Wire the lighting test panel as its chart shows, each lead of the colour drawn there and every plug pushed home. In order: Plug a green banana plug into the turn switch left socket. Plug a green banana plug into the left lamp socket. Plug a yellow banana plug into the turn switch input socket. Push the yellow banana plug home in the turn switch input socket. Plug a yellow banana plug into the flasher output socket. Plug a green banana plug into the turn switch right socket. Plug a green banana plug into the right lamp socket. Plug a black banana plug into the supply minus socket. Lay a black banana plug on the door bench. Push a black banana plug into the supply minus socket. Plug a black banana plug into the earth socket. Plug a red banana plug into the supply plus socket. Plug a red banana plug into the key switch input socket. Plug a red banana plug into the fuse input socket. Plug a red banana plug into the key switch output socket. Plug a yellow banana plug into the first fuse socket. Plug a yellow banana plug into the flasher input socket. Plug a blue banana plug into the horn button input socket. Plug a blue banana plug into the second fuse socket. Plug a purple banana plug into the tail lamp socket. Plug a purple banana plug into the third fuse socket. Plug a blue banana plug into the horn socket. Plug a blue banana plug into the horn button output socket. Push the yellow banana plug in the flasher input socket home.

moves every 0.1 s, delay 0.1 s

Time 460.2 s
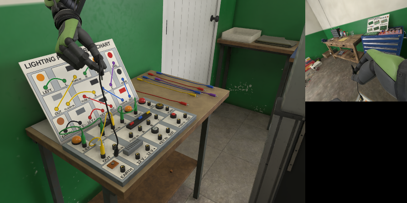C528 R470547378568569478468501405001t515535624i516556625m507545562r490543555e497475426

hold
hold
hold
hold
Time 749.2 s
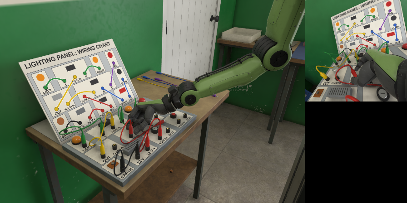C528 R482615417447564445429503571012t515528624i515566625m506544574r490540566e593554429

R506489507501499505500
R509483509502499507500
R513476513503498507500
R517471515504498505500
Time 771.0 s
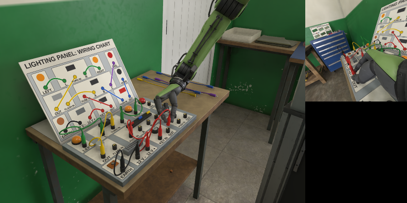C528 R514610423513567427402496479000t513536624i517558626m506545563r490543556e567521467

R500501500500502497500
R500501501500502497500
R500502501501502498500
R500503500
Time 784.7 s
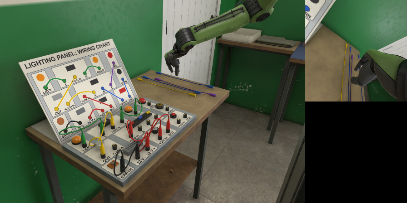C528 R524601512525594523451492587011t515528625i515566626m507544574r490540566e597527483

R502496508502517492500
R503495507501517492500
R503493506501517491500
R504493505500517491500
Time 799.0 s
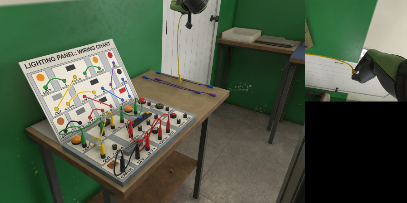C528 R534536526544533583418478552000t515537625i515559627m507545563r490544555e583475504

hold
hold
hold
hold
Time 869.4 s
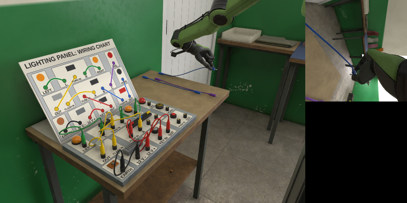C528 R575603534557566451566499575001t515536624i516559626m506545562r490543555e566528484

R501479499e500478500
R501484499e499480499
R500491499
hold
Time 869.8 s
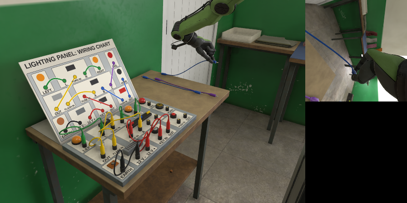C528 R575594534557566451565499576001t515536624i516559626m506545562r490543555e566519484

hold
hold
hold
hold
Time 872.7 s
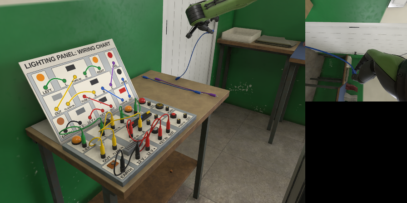C528 R569560544577549540465480592000t516537624i516559626m506545562r490543555e610506499

R499477500506486493500
R495477501506487493500
R491478503506490495500
R489479505507492497500
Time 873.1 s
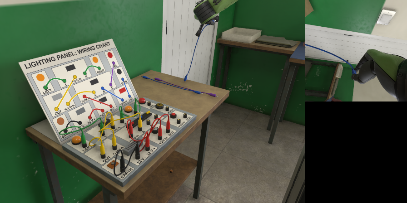C528 R569550545572537559445478580000t516537624i516559626m506545562r490543555e609492505

R488479508507494499500
R487479509507495501500
R487480509507496502500
R489483508506497502500
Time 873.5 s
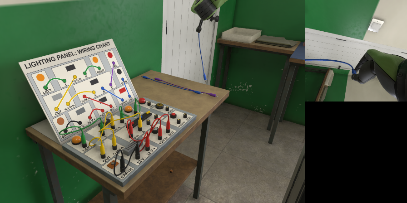C528 R563540548566528570437471572000t516537624i516559626m506545562r490543555e604482507

R492489505505498501500
R495493503503499501500
hold
R499499501
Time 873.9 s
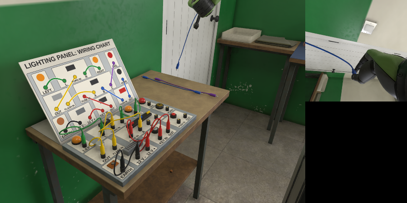C528 R559535551563525574435465567000t516537624i516559626m506545562r490543555e600477508

R500500500
hold
hold
hold
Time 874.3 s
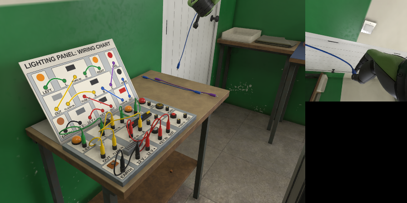C528 R559535551563525574435464567000t516537624i516559626m506545562r490543555e600477508

hold
hold
hold
hold
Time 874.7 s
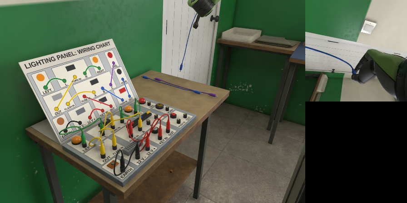C528 R559535551563525574435464567000t516537624i516559626m506545562r490543555e600477508

hold
hold
hold
hold
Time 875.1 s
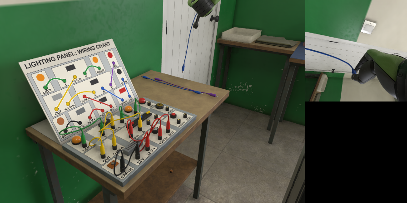C528 R559535551563525574435464567000t516537624i516559626m506545562r490543555e600477508

hold
hold
hold
hold
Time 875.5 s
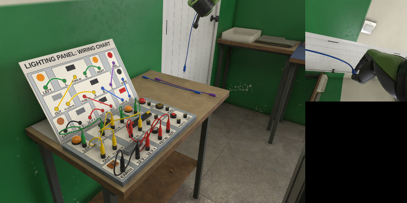C528 R559535551563525574435464567000t516537624i516559626m506545562r490543555e600477508

hold
hold
hold
hold
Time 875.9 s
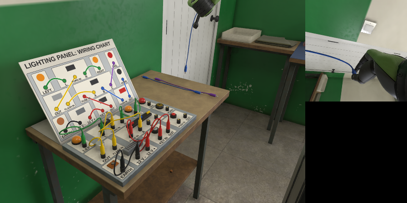C528 R559535551563525574435464567000t516537624i516559626m506545562r490543555e600477508

hold
hold
Rt500514495i502487496
hold
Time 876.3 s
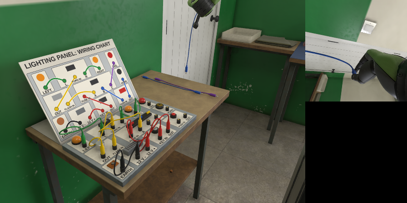C528 R559535551563525574435464567000t516537624i516559626m506545562r490543555e600477508

hold
hold
hold
hold
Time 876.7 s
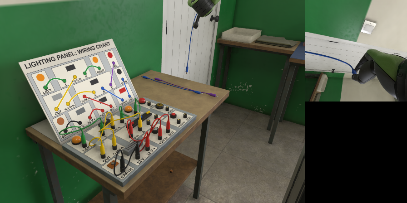C528 R559535551563525574435464567000t515537624i515559626m506545562r490543555e600477508

hold
hold
hold
hold
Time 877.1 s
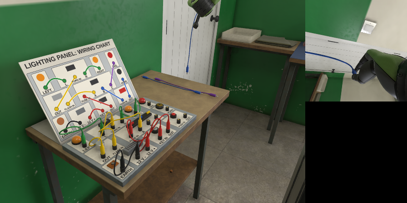C528 R559535551563525574435464567000t515537624i515559626m506545562r490543555e600477508

hold
hold
hold
hold
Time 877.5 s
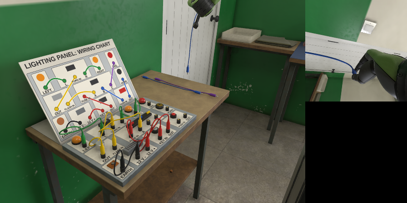C528 R559535551563525574435464567000t515537624i515559626m506545562r490543555e600477508

hold
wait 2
R497499497500499500500
R493498493499498500500
R488497487497496500500
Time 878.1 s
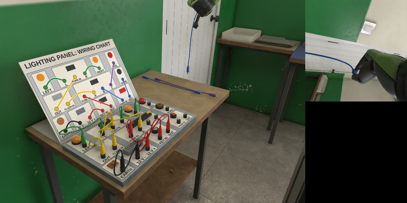C528 R558534551562525574434465567000t515537624i515559626m506545562r490543555e600477508

R482496481496493500500
R478494475495491500500t502514495
R476493472494490501500
R476493471494489501500
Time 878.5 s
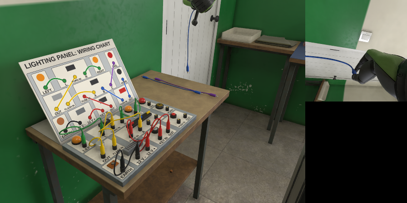C528 R550533542554530579427469561000t515537624i515559626m506545562r490543555e598476508

R477494470493489502500
R478495470492488502500
R479496470492488502500t502515494i502485495
R479498470492487502500t502514495i502486496
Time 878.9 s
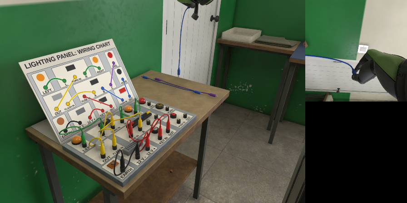C528 R539531529539540583418473551000t515537624i515560626m506545562r490543555e596474508

R479499469491486503500
R478501470490486504500t502516494i503483494
R478502471490486504500t502515494i503484494
R480502471490487503500
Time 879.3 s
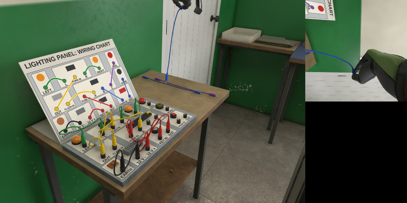C528 R529531516520553582411475537000t515538624i515560627m506545562r490543555e595473508

R480502471490487504500t502513495i502486495
R481503471490487504500t502516494i503483494
R482503471490487504500t502519493i503480493
R482504471489487504500t501513495i502486495
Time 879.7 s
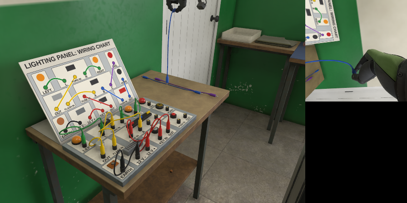C528 R520532503501565576406475523000t516538624i516560626m506545562r490543555e596474508

R483505471489487504500t502516494i502483494
R483504472489488504500t502514495i503484495e508517499
R483502473488488505500t502517493i503482493e503506500
R483503473487488505500t502520492i503479492e489481501
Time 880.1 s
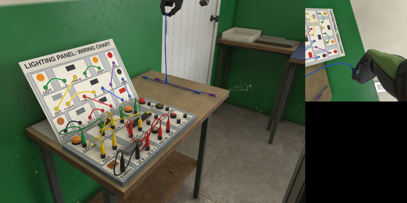C528 R512534490484576562405471510000t515538624i517560627m506545562r490543555e597477508

R484503473487488504500t502522490i503476490
R484506474485489504500t502520491i503478491
R484506477484490504500t503517493i502482493
R485506481484490503500t504519492i502479492
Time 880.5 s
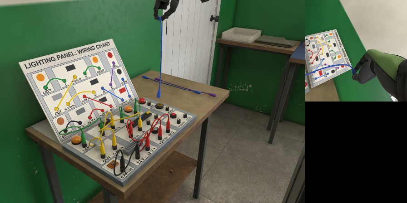C528 R505536477470586542406466501000t514538623i515559626m506545562r490543555e595473508

R486506483484490503500t504522491i504476491
R486506484483491502500t504525489i505474489
R488505486483492501500t504527487i504471486
R491505489485493501500i501471486
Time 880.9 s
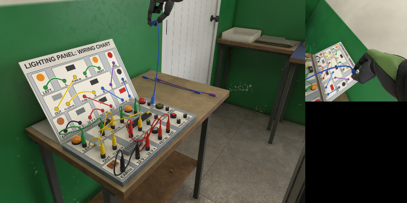C528 R499538469463591516407463496000t514539623i518559627m506545562r490543555e595473508

R494504492487494500500t506523490i504474489
R496502496490495500500t505516494i502483493
R497501497494497500500t504512496i502487496
R499501498497499500500
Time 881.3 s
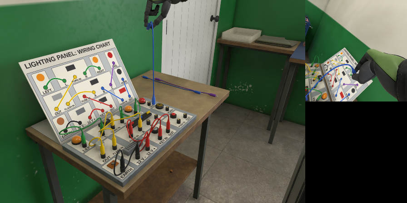C528 R497539466462592497408462495000t516538624i515560626m506545562r490543555e595473508

hold
Ri502486495
hold
hold
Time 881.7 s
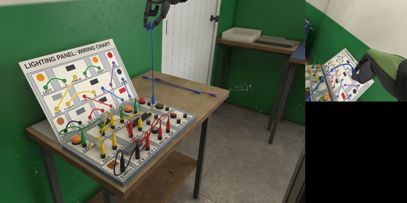C528 R497539465462592495408462495000t516538624i515559626m506545562r490543555e595473508

hold
R500500499498498500500
R499501498495497500500
R499503497493496499500
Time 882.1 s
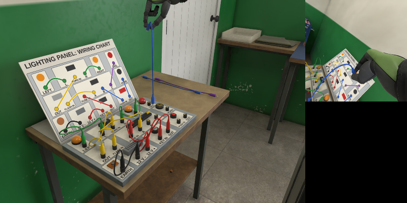C528 R497539465462592493408462494000t517538624i515559626m506545562r490543555e595473508

R499504497490495498500
R501505497488493497500t500514495
R503505499486492496500
R507505500486491495500
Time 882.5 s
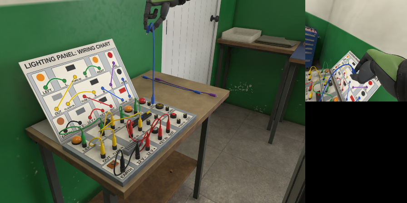C528 R497541463467591476407464492000t516538624i515559626m506545562r490543555e595473508

R510505502486491494500
R513506503486492492500t502515495i503485495
R514506505485494491500
R516506506486495489500t501513495i502486495
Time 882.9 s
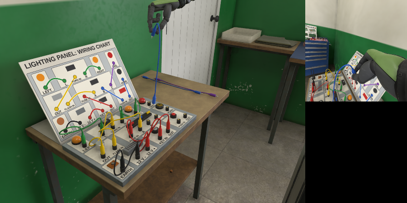C528 R502543463480586453405471488000t516538624i516560626m506545562r490543555e595472508

R518505507487496487500
R518504509487497486500t501514495i502484495
R518503509488498486500t501513495i502486496
R519504509490498486500
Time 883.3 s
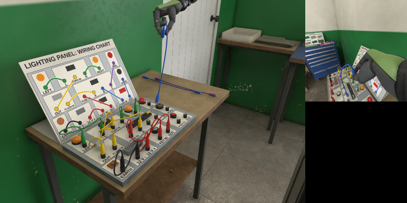C528 R510545466498577436402487487000t516538624i515560626m506545562r490543555e593471508

R519504509492497486500
R519504509495496488500
R519504508497494491500
R519504507498493494500
